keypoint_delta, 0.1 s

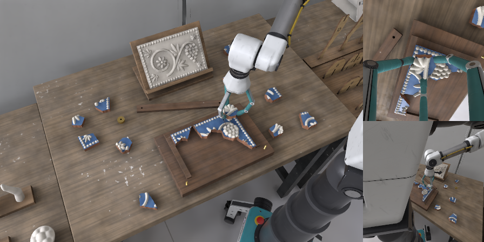R 174 902 630, 0 100 0, 26 0 -96, 43, tips 0 -27 199, 25 14 199, -24 14 199. Base. Camera 997, 0 84 55, 100 0 0

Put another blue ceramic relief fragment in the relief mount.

R478500458494500482505500517t500515496i479486493m521487493 B500500500
